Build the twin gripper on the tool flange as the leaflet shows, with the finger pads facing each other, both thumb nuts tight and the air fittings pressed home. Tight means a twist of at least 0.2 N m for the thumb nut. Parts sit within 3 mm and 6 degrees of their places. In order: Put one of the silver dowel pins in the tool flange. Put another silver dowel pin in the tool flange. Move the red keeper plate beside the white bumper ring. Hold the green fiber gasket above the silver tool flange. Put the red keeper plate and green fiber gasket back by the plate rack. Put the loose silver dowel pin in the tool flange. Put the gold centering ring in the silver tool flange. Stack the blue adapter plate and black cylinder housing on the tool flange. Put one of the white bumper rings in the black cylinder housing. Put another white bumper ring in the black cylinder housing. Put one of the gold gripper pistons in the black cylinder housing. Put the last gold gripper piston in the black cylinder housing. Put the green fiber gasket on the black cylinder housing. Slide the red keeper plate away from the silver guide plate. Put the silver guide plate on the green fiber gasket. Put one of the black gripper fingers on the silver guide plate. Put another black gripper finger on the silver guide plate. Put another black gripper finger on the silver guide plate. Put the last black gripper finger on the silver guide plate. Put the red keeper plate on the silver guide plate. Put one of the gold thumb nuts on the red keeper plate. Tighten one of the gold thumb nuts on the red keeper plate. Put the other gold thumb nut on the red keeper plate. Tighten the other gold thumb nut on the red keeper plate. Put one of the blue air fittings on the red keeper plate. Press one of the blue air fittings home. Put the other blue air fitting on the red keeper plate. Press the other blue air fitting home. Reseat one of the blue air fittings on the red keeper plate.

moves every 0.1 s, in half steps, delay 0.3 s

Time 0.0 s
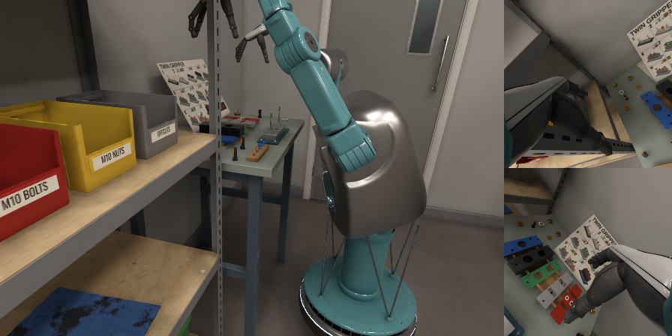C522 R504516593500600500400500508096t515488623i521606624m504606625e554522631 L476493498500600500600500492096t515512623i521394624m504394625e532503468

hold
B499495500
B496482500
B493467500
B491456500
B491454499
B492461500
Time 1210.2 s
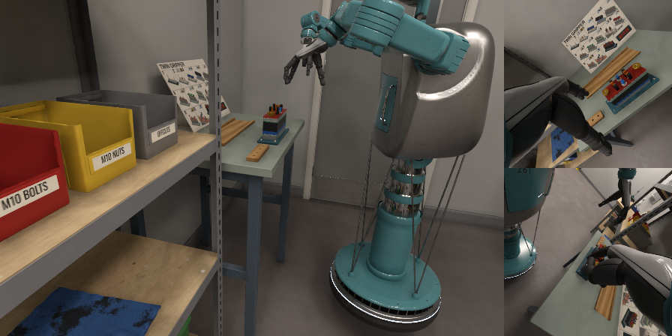C522 R564527618502599511471512405000t532578595i529610621m506540564e624491674 L549528528500600500596500472096t515512623i523396625m507394625e572486448

hold
Rt500499502i499500500
Rt499485515i497499501m500498511
Rt494456530i495497502m499510540
Rt489429529i494497503m499541558
Rt487432517i495496503m498565549
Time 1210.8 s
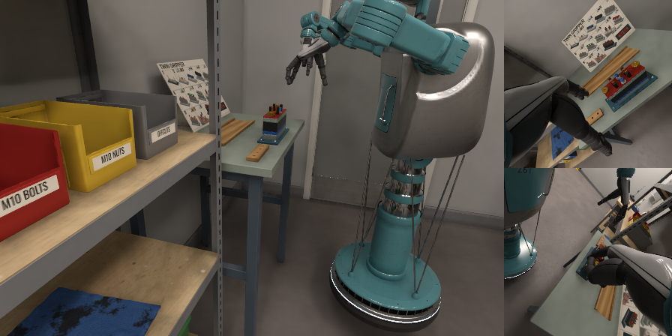C522 R564527618502599511471512405000t532578595i529610621m506540564e624491674 L550528527501600500596499472096t515512623i523396625m507394625e573486447

Rt487448502i497498502m499558524
Rt492471496
Rm500513499
hold
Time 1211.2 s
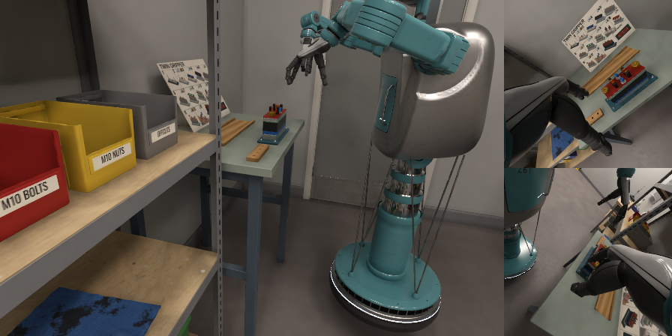C522 R564527618502599511471512405057t524517628i523607624m504572622e624491674 L550528527501600500596499472096t515512623i523396625m507394625e573486447

Rm500502499
hold
hold
hold
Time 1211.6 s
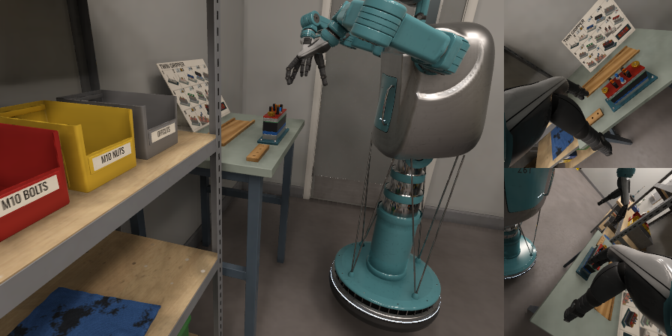C522 R564527618502599511471512405096t516489623i522605624m504606626e624491674 L550528527501600500596499472096t515512623i523396625m507394625e573486447

hold
hold
hold
hold
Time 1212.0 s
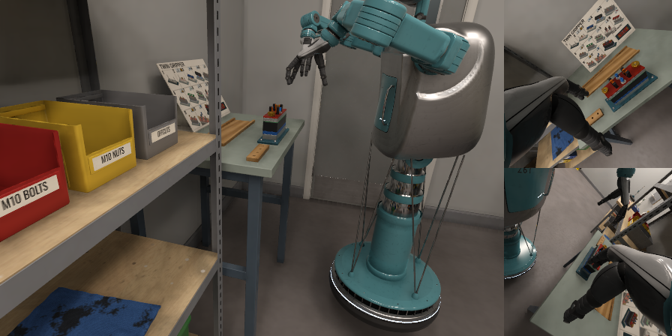C522 R564527618502599511471512405096t516488623i522605624m504606625e624491674 L550528527501600500596499472096t515512623i523396625m507394625e573486447

hold
hold
hold
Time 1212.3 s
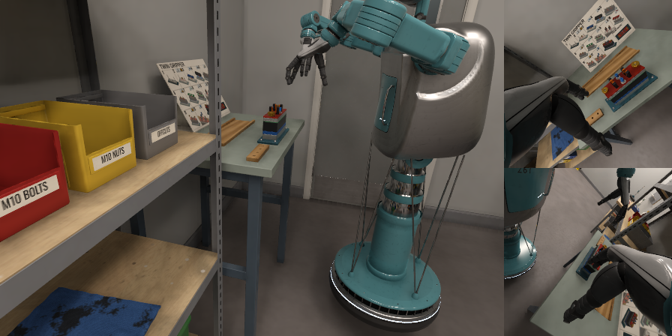C522 R564527618502599511471512405096t516488623i522605624m504606625e624491674 L550528527501600500596499472096t515512623i523396625m507394625e573486447

hold
hold
hold
hold
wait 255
done
